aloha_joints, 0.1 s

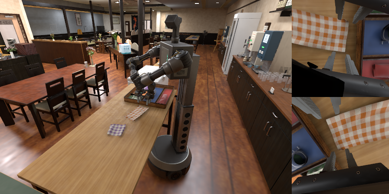R joints 65 20 -111 109 -69 -31 42, 346 -139 82, -1 1 -100, 70 71 0, 31. L joints 59 -11 -114 102 -75 -44 159, 263 -62 86, 14 -14 -98, -70 -71 0, 32. Torso joints 922. Base. Camera 533 1261 841, -16 -88 -45, -98 18 0
[1.026, -0.197, -1.998, 1.778, -1.303, -0.767, 2.773, 0.29, 1.137, 0.343, -1.936, 1.901, -1.198, -0.539, 0.737, 0.28, 0.922, 0.000, 0.000, 0.000]

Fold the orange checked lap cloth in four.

[1.025, -0.198, -1.998, 1.775, -1.304, -0.768, 2.774, 0.29, 1.136, 0.342, -1.936, 1.903, -1.199, -0.541, 0.741, 0.28, 0.922, 0.000, 0.000, 0.000]
